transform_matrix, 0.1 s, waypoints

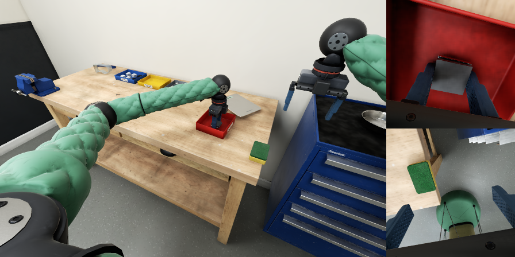R 720 -69 243, 0 0 -100, 0 -100 0, 110. L 818 257 16, 0 0 -100, 100 -5 0, 43. Camera 142 41 545, 69 36 -63, 46 -89 0
right matrix: 1.000 0.000 -0.002 0.720 0.000 -1.000 -0.003 -0.069 -0.002 0.003 -1.000 0.243; gripper: 0.110
left matrix: 0.047 0.999 0.001 0.818 0.999 -0.047 -0.002 0.257 -0.002 0.002 -1.000 0.016; gripper: 0.043

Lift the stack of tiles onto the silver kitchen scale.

right matrix: 1.000 0.000 -0.001 0.720 0.000 -1.000 -0.002 -0.069 -0.001 0.002 -1.000 0.243
left matrix: 0.048 0.999 0.003 0.819 0.999 -0.048 -0.002 0.257 -0.001 0.003 -1.000 0.032; gripper: 0.030
